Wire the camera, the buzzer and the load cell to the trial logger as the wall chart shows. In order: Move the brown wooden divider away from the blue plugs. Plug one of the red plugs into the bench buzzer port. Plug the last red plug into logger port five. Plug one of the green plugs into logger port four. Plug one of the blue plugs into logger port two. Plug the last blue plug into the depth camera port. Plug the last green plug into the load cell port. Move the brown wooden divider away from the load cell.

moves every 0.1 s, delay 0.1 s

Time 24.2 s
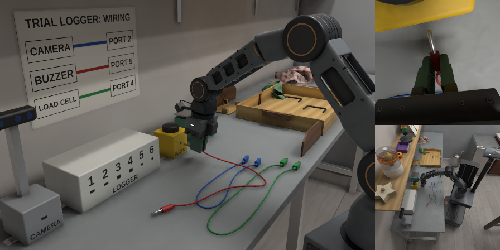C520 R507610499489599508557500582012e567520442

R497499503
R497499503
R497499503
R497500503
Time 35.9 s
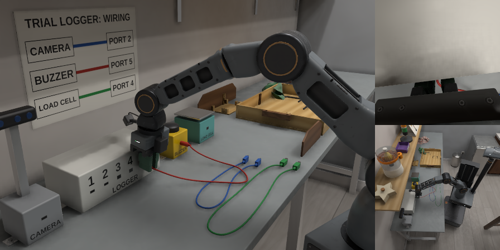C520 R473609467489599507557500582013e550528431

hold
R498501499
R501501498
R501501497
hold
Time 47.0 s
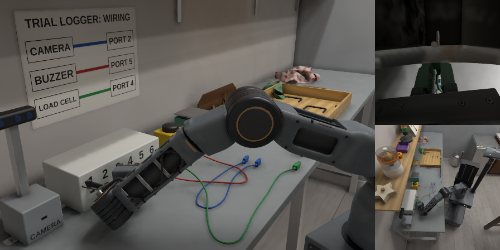C520 R467607456511511599492401512013e530552407

hold
R500500502
R500500501
hold
R499500502499499500500
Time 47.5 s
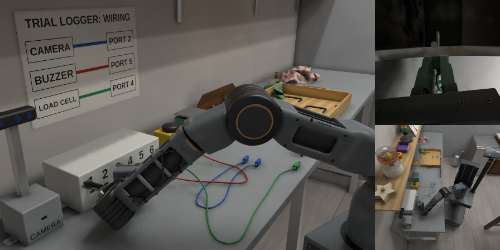C520 R467607456509510599493401511013e530551407

R498500503
R497499503
R495499504
R494500505
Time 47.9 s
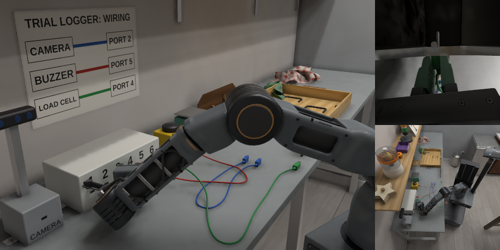C520 R467607456509511599493401512013e530551407

R493500506500499501500
R492500506
R492500507
hold
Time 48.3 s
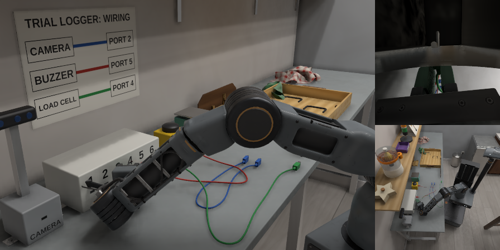C520 R467607456510511599493401511013e530552407

R498501501500500500500
R499500502500499500500
R499500502
hold
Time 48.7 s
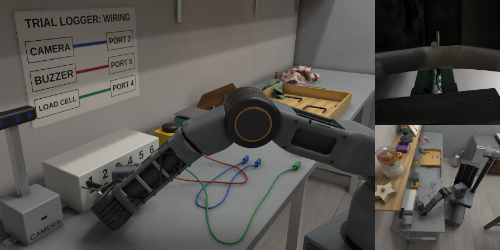C520 R467607456510510599493401511013e530552407

R499500502499499500500
hold
hold
R498499503499499501500
R496499504
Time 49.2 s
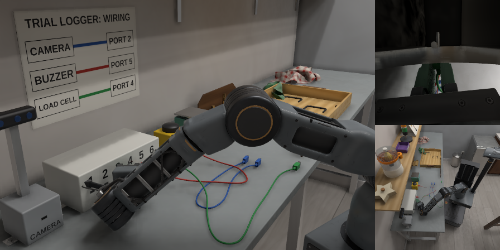C520 R467607456509510599493401511013e530552407

R495499504
R494499505
R493499507500498500500
R492500508
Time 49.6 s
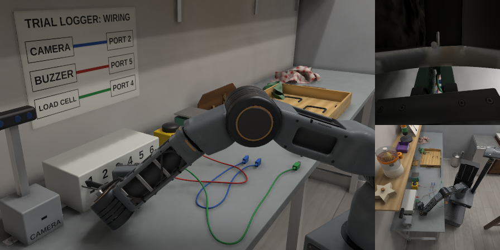C520 R466607456510511599493401512013e530552407

R491500508
hold
R498501501500500500500
R499500502500499500500
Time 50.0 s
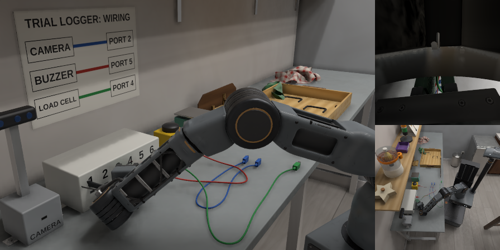C520 R466607457510511599493401511013e530553407

R499500502499498500500
hold
R499500502
hold
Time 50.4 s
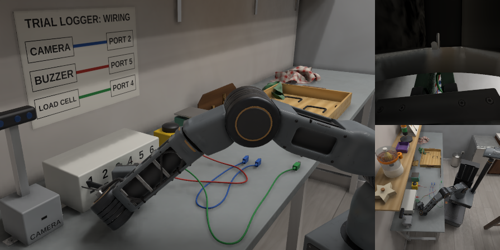C520 R466607457509511599493401511013e530552407

hold
R501499501499499500500
R503499500
R503500499
hold
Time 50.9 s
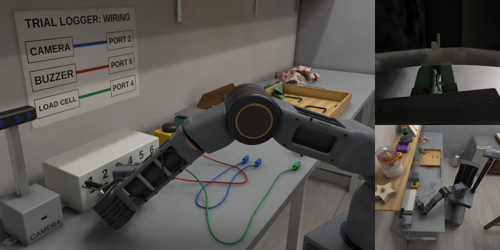C520 R466607457508511599493401511013e530551407

R503499499500501500500
hold
R501499500500500500500
hold
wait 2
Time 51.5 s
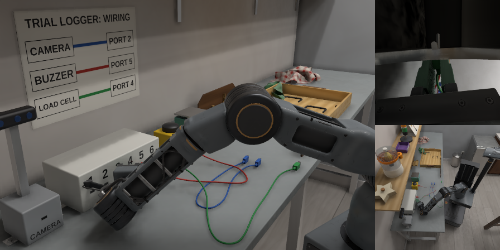C520 R466607457507510599493401511013e530551407

hold
R500500500500500500500
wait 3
R500500500500500500515
hold
